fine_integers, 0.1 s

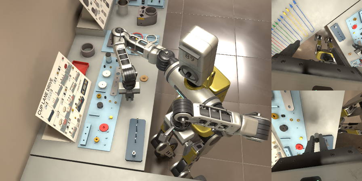R 270 -225 137, 0 -1 -100, -87 50 0, 16. L 332 231 474, 0 0 -100, 0 -100 0, 110. Base. Camera 714 584 1482, -30 -50 -81, -85 52 -1
26960,-22528,13744,15726,-27120,30,1633,33150,23124,47420,-31402,3,-3,11000,0,0,0

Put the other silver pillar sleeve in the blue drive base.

27572,-17181,13644,15369,-27323,29,39,33117,23144,47413,-31414,-4,-2,11000,-9,-1,0
